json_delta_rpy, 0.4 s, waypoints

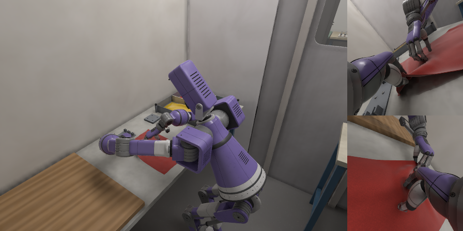R 484 29 815, 2 1 -100, 72 69 2, 52, tips 13 12 124, 21 79 125, 4 80 125, -13 80 122. L 592 116 827, 0 -44 -90, 1 90 -44, 0, tips 10 -40 124, 18 -50 125, 3 -50 127, -12 -47 122. Base. Camera -336 856 1760, 52 -68 -52, -80 -59 -2

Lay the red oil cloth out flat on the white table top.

{"right": {"position": {"x": -4.4, "y": 21.4, "z": -3.7}, "rotation": {"roll": 0.3, "pitch": -0.1, "yaw": 0.0}, "grip": 0.48, "thumb": {"thumb_x": 3.0, "thumb_y": 6.4, "thumb_z": -0.2}, "index": {"index_x": 0.0, "index_y": -3.0, "index_z": 0.0}, "middle": {"middle_x": 0.0, "middle_y": -1.5, "middle_z": 0.0}, "ring": {"ring_x": 0.0, "ring_y": -4.5, "ring_z": 0.0}}, "left": {"position": {"x": -4.6, "y": 23.4, "z": -1.4}, "rotation": {"roll": 0.2, "pitch": 0.6, "yaw": 1.2}, "thumb": {"thumb_x": 7.0, "thumb_y": -21.5, "thumb_z": -8.4}, "index": {"index_x": 2.0, "index_y": 14.6, "index_z": -6.3}, "middle": {"middle_x": 1.5, "middle_y": 9.4, "middle_z": -5.1}, "ring": {"ring_x": 0.0, "ring_y": 0.1, "ring_z": 0.0}}, "base": {"forward": -0.2, "left": 0.0, "turn_left": 0.0}}
